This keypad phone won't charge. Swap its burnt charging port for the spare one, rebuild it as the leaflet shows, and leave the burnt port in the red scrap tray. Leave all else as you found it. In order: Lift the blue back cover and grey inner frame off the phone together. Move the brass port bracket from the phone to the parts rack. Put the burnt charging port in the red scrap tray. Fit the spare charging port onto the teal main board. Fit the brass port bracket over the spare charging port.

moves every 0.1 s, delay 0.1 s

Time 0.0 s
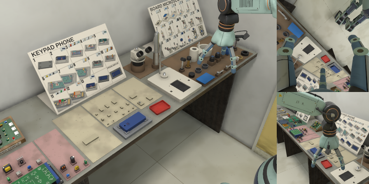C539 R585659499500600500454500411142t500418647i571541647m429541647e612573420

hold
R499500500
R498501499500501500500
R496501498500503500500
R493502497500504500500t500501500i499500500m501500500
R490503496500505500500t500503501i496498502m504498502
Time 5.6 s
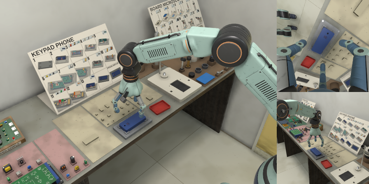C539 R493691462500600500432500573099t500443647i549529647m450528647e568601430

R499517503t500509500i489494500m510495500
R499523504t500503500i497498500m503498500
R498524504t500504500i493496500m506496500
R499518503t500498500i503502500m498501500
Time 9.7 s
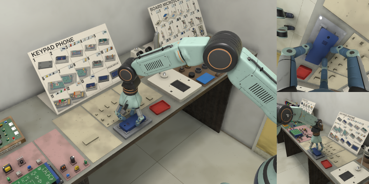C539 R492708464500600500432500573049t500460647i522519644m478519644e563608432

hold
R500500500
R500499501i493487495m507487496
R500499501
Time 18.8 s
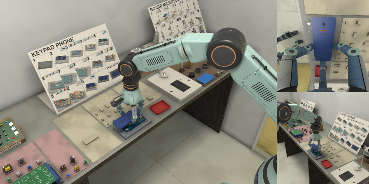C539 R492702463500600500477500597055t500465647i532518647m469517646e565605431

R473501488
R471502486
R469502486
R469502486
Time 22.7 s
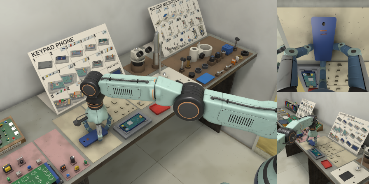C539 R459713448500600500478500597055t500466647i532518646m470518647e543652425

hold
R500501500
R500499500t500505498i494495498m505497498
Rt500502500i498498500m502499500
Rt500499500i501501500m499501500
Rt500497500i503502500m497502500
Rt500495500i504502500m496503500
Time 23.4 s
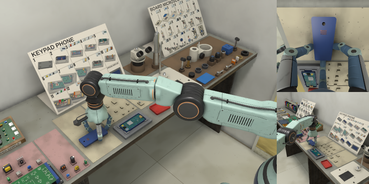C539 R459713448500600500478500597056t500465647i533519647m469518647e543652425

Rt500490500i508505500m492505500
Rt500492500i505503500m494504500
Rt500495500
Rt500499500m498501500
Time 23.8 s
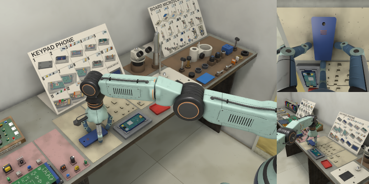C539 R459713448500600500478500597072t500456647i539523647m463522647e543652425

Rm499500500
hold
R500498500
R501496500
R501493500
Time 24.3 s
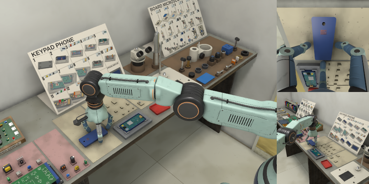C539 R459712448500600500478500597074t500455647i539523647m461523647e543652425

R502490501
R503487501
R504487501
R506488502
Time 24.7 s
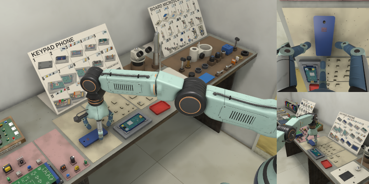C539 R460707448500600500478500597074t500455647i539523647m461523647e544646425

R508491502
R508493502
R506495501
hold
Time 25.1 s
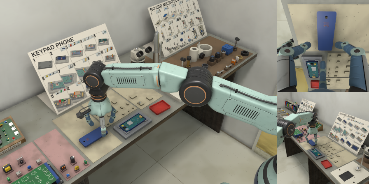C539 R463704449500600500478500598074t500455647i539523647m461523647e546636426

hold
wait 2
Rt500495501i504502501m495503501
Rt500483503i515508503m485509503
Rt500470502i523513502m475514501
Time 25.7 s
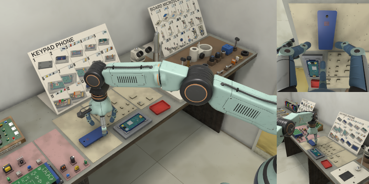C539 R463703449500600500478500597076t500454647i540523647m460523647e547634426

Rt500470499i524514500m474515499
Rt500482498i519511497m481511497
Rt500489497
hold
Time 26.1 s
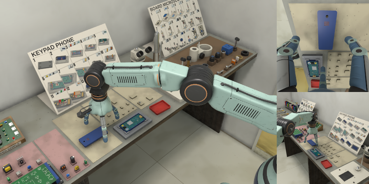C539 R463703449500600500478500597139t500422648i566538648m432539648e547634426

hold
R502499501t500501500i499500500m501499500
R504498502t500506500i496498500m504497500
R507498503t500505502i496498502m504497502
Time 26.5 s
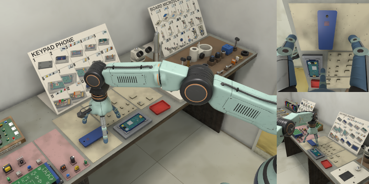C539 R464703449500600500478500597142t500417646i571541647m429541647e547634426

R510498503t500504500i497498500m503499500
R514497504t500504499i497498499m503499499
R517496506t500508499i493496499m507496499
R520497507t500510499i492495499m508495499
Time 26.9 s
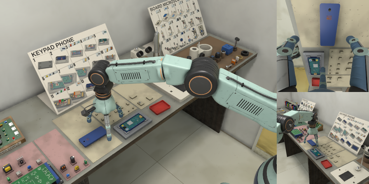C539 R468702451500600500478500597136t500423647i565538648m434538648e550626427

R521497508t500510500i491495500m509495500
R523498510t500507500i490494500m509495500
R524499511t500506500i490494500m510495500
R524499512t500505500i490494500m509495500
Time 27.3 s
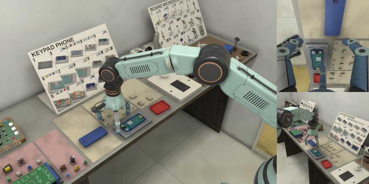C539 R477701454500600500478500597113t500435647i555532647m444532647e557615428

R524499513t500506500i490494500m509494500
R524501514t500507500i490494500m509494500
R523503514t500508500i490494497m510494499
R521504513t500509500i490494493m510494495
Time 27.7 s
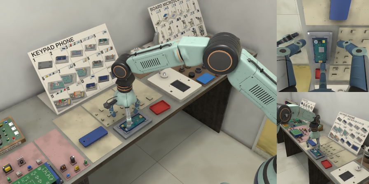C539 R488701460500600500478500597090t500442647i543525647m455526647e563607430

R520504513t500509500i490494489m510494491
R518504512t500509499i495497493m511494487
R515504511t500512493i496498494m508496490
R512505509t500512490i496498495m504498494
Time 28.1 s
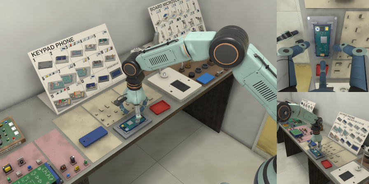C539 R497703466500600500478500597063t500453646i531518637m469518638e568603432

R510504507t500513488i496498496m503498498
R507502505t500509492i496498498
R504501503t500504500i498499500m503498499
Rt500495504i498499500m501499500
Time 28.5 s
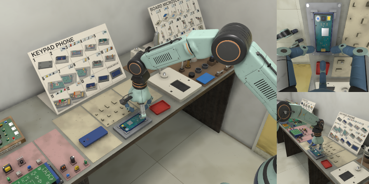C539 R501705469500600500478500597045t500469634i527516633m474515633e569602433

Rt500498500
R500500500t500502496
Rt500504496
Rt500502499i496498499m503498499
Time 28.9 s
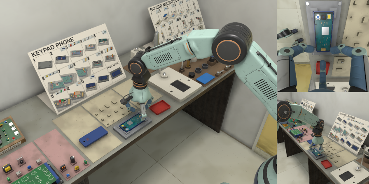C539 R502705469500600500478500597044t500468635i525515633m475514632e570601433

Rt500502500i500500499m500501500
Rt500500499i498499498m502499499
Rt500501499i502501500m499501500
R500500500500499500500t500501500i501500501
R500500500500498500500
R500501500500496500500t500501500
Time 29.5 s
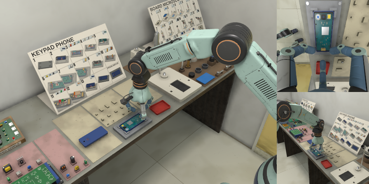C539 R502705469500600500477500597041t500471632i524514632m476514632e570602433

R500501501500492500500t500503499i497498499m503498499
R500502501500489500500t500503500i497499500m503499501
R501503501500487500500t500502499i497499498m502499499
R501504501500485500500t500502501i498499501m502499501
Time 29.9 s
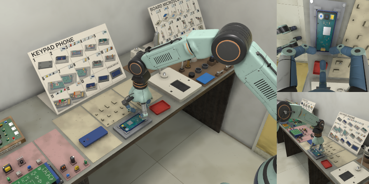C539 R502705469500600500467500594037t500473632i523513632m477513632e569602434

R501504502500485500500t500501499i498499499m502499499
R500505502500485500500t500502501i499499501m502499501
R500505501500486500500t500501499i498499499m502499499
R500505500500488500500t500501501i499499501m501499501
